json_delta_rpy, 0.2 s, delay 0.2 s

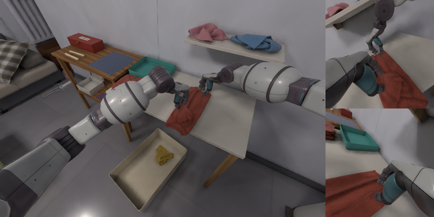R 944 -105 794, -1 12 -99, 92 39 4, 30, tips 21 33 153, 30 83 154, 6 83 155. L 748 25 840, -1 -11 -99, -90 43 -4, 30, tips 21 -33 153, 30 -83 155, 6 -83 155. Base. Head 12 48. Camera 216 16 1382, 66 14 -74, 21 -98 0

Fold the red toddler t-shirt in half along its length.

{"right": {"position": {"x": 3.0, "y": -6.8, "z": 1.0}, "rotation": {"roll": 0.6, "pitch": 1.1, "yaw": -6.1}}, "left": {"position": {"x": 21.2, "y": 0.0, "z": 2.2}, "rotation": {"roll": -0.6, "pitch": 1.0, "yaw": -1.4}}}
